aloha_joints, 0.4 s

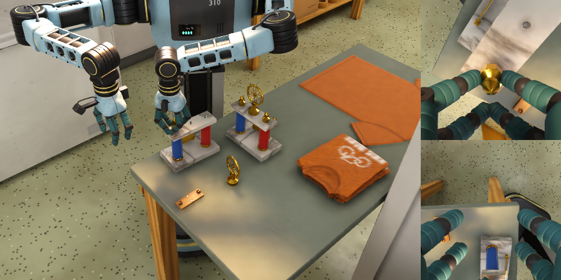R joints 102 67 -96 113 -84 92 16, 436 -282 240, 0 0 -100, -87 -49 0, 49, tips 19 -33 131, 19 33 131, -19 32 131, -19 -32 131. L joints 96 -7 -101 87 -83 78 155, 357 -126 168, 0 0 -100, 46 89 0, 15, tips 18 16 130, 19 -15 130, -19 -6 130, -19 4 131. Torso joints 754. Base. Camera 1320 -154 985, -73 11 -67, 15 99 0
[1.679, -0.121, -1.764, 1.512, -1.451, 1.369, 2.708, 0.13, 0.018, 0.016, 0.130, 0.019, -0.015, 0.130, -0.019, -0.006, 0.130, -0.019, 0.004, 0.131, 1.774, 1.168, -1.681, 1.967, -1.469, 1.614, 0.285, 0.44, 0.019, -0.033, 0.131, 0.019, 0.033, 0.131, -0.019, 0.032, 0.131, -0.019, -0.032, 0.131, 0.754, 0.000, 0.000, 0.000]

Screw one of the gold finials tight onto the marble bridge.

[1.677, -0.117, -1.768, 1.520, -1.455, 1.364, 2.712, 0.00, 0.018, -0.002, 0.122, 0.019, 0.012, 0.116, -0.019, 0.023, 0.112, -0.019, -0.024, 0.111, 1.774, 1.168, -1.680, 1.968, -1.469, 1.614, 0.286, 0.45, 0.019, -0.033, 0.131, 0.019, 0.032, 0.132, -0.019, 0.032, 0.131, -0.019, -0.032, 0.131, 0.754, 0.000, 0.000, 0.000]
